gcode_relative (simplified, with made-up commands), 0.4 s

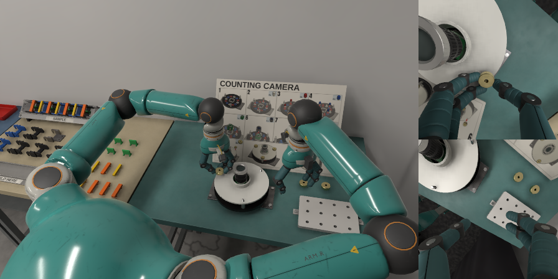R 488 -241 140, 1 0 -100, 82 -57 1, 62, tips 0 -40 145, 12 39 146, -12 39 146. L 478 13 78, 1 0 -100, -75 67 -1, 13, tips 0 15 144, 12 -21 147, -12 -9 144. Base. Camera -59 -406 789, 59 48 -65, 57 -82 -9

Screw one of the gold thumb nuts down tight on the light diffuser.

T1 G91 G1 X68.9 Y-21.8 Z-24.1 A0.1 B0.1 C-8.9 S48.7
T1 M100 (thumb) 0.0 3.9 0.0
T1 M100 (index) 0.0 -3.7 0.0
T1 M100 (middle) 0.0 -3.7 0.0
T2 G91 G1 X1.1 Y2.5 Z14.4 A0.0 B-0.1 C1.7 S21.5
T2 M100 (thumb) 0.0 15.7 4.2
T2 M100 (index) 0.0 -17.0 3.6
T2 M100 (middle) 0.0 -8.0 0.8
